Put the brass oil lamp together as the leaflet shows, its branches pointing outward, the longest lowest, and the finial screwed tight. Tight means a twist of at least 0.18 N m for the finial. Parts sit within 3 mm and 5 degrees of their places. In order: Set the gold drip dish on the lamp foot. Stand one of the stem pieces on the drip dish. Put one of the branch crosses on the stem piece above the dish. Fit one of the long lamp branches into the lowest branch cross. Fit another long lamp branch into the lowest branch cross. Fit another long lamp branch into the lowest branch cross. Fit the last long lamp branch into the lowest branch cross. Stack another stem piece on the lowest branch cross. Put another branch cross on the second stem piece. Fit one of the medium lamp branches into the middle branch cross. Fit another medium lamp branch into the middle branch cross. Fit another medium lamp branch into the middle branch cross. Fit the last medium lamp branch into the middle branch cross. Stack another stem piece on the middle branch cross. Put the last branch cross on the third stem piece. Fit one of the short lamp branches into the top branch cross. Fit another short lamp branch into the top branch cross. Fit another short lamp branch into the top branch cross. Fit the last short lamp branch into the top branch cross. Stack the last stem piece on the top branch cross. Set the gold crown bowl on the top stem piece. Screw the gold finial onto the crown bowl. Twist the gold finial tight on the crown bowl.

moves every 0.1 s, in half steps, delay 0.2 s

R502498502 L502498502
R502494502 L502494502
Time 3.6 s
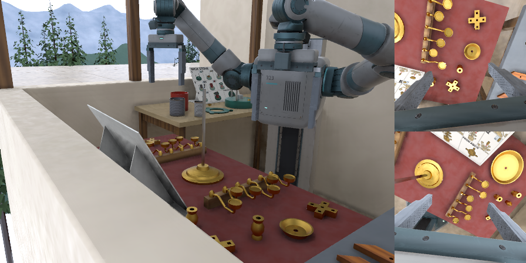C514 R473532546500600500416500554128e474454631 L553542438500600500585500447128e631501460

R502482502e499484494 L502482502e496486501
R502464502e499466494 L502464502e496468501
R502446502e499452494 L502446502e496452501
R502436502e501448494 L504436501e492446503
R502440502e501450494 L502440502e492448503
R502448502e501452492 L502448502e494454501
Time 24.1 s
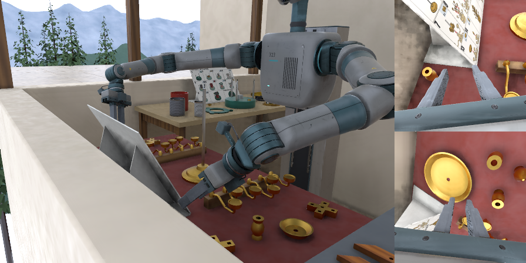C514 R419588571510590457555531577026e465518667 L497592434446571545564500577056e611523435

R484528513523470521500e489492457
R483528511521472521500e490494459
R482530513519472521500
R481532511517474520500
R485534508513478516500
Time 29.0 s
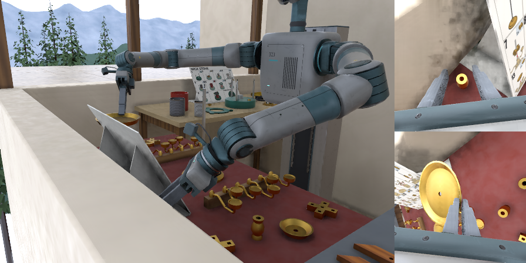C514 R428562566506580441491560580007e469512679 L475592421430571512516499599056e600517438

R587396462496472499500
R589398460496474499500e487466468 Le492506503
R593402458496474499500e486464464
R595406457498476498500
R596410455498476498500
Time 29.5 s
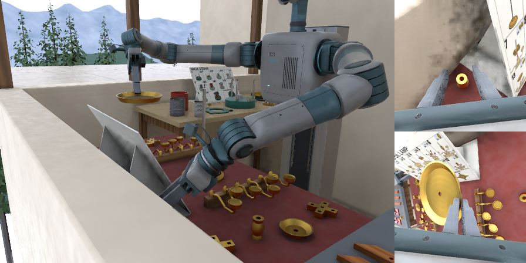C514 R447540558519580443474560576007e467504673 L475592421430571512516499599056e600517438

R598412455498476498500
R604424452498480498500
R610436451496484499500
R616454448496488499500e491472453
R619470447498490498500
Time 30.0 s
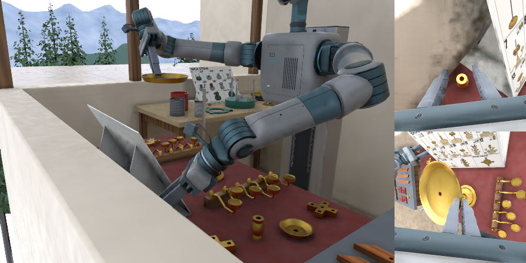C514 R469522547528580447462560571007e464496662 L475592421430571512516499599056e600517438

R618488450
R612502451
R589518462
R563530474
R533526489
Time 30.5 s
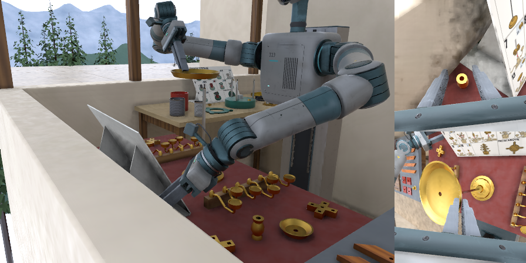C514 R495520536530581449459559569007e462492651 L475592420430571512516499599056e600517438

hold
hold
R502496502496500499500 L502496502
hold
hold
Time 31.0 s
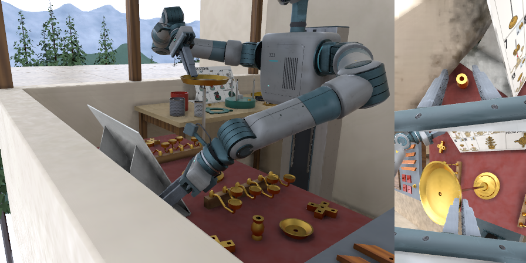C514 R498524534530580448459560569007e461493649 L475592421430571512516499599056e600517438

hold
R501500504495500497500
R501504504
R501508504495500497500
R501508504
R503510504
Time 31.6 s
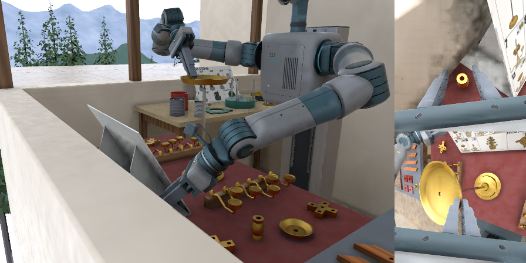C514 R498525534531579447460561568007e461495651 L475592420430571512516499599056e600517438

R502508502
R502506502
hold
hold
hold
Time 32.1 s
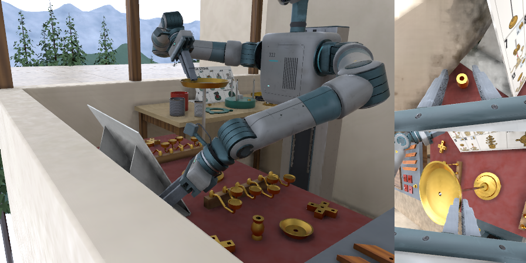C514 R498528535532579447460562568007e461497651 L475592420430571512516499599056e600517438

R502512502e501502496 L502516502
R502530500 L500536502498500500500
R502554502 L501552504
R502570502 L501552504
R502588502 L502544502
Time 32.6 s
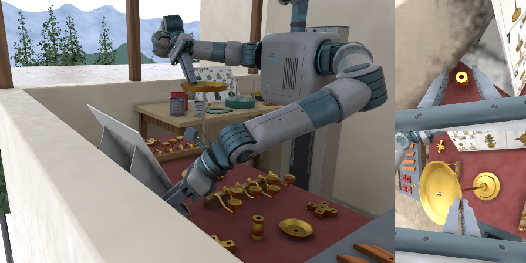C514 R498533535531579447460562568007e461498652 L475598421430571512517500599056e599521439

R502600502 L502532502
R502606502e502552502 L502516500
R502608502e504552499 L502506502498500500460
R502608502 L502498502498500500460
R502610502498500500500 L502496502500500500465
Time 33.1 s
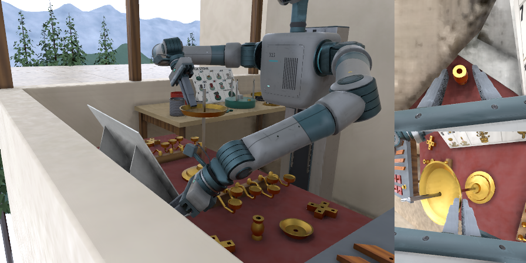C514 R498554535532579447460562568007e461508654 L475605421430571512517500599051e597526440

R502612502
R502608502
R502608502
R502604502e509552491 L502492502
R504592501 L502474502
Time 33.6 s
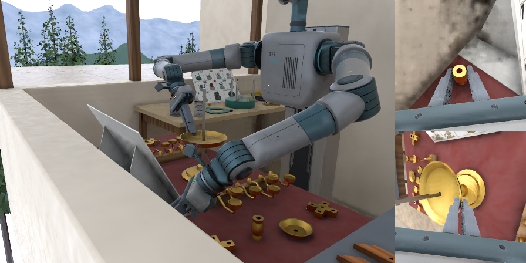C514 R498582535531579447460562568007e463524654 L475605421430571512517500599032e597526440

R504574501 L503450504
R502552502 L507416509500502500500
R502534502500500500514 L517392516500504500500
R502518502500500500510 L529380528500510500500
L539380541500514500500
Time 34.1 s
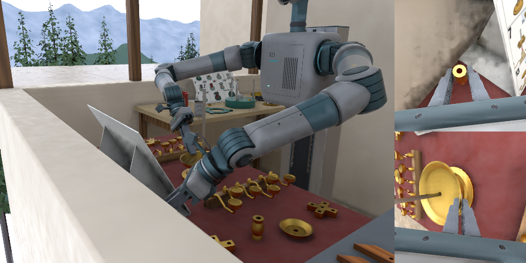C514 R498599534531579447460562568010e464531654 L476595421430571512517500599032e599520438

Re502506498 L549388555500520500500e552432482
L556392564500522500500
R500498502500500500506 L559398570502524500500
R501494504 L562400574502524500500
R494480513 L558400576502524500500
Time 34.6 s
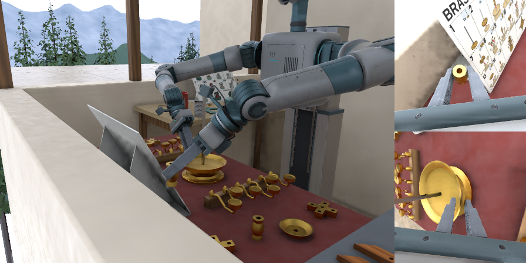C514 R498600535532579447460562568017e465533653 L486568433432571521530501595032e614500433

R486464526502502500500 L557400580500524500500
R473450549508504499500 L551400585500524500500
R462442567516506496540 L548402588500524500500e527460502
R450444584523508490540 L544404590502524500500e523458505
R446452595530510487540e502448540 L539408595502524500500
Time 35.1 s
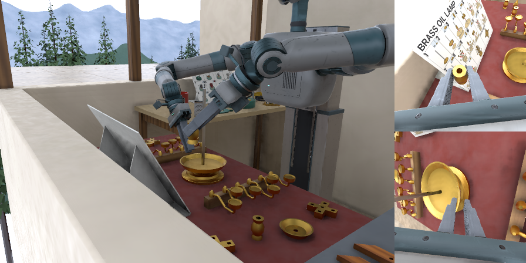C514 R494592542531581450462559571019e465527660 L498546451437571532546501589032e626490432

R442460600534512485540e503452536 L531410600502524500500
R442464600534512483540e505458532 L522414606500522500500
R444470599534510483512e503464522 L509422612500520500500
R444476598533508481500 L498430618500518500500
R444484598533506481500 L490436621502516500500
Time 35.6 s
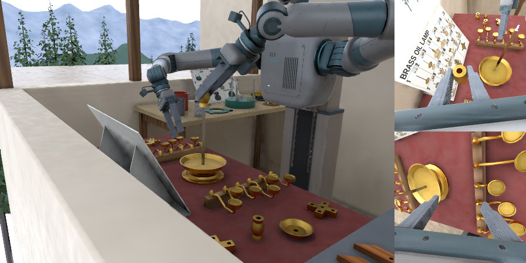C514 R481583563537587467475543587100e466516670 L504526473443571542561501580032e627480434

R446490597533506481500 L488442621502514500500
R448498595532504481500 L492448623502512500500
R447506593529504479500 L501456625500510502500e453452525
R447518593529504479500 L515474623500508502500e465454524
R449528593527502478500 L526494617e473458522
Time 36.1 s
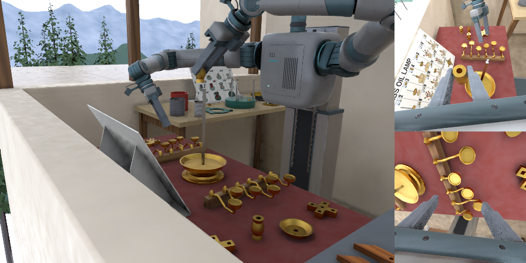C514 R468582585549586486484524596100e467514673 L502514501448571548569500573032e617470439

R451538592527502478500 L528518591e480474515
R451544590525500478500 L521530561
R452548586525500478500 L513526530
R456550582523498480500
R465550564518498485500
